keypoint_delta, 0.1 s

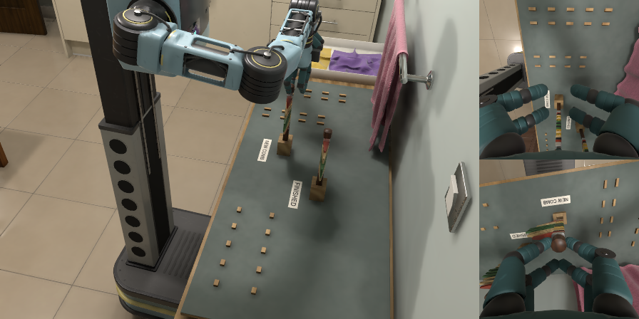R 171 728 1136, 1 100 -3, 33 2 94, 15, tips 18 -16 130, 19 15 130, -19 6 127, -19 -6 127. L 194 729 1315, 0 100 0, 98 0 -22, 26, tips 19 21 109, 19 -21 109, -19 -21 109, -19 21 109. Base. Camera 976, 1 66 75, 100 -2 0

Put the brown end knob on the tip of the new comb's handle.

R499500499504499514497499485t500510496i500482492m500494497r500507497 L500500500504500499496500501t500500500i500500500m500500500r500500500 B500500500
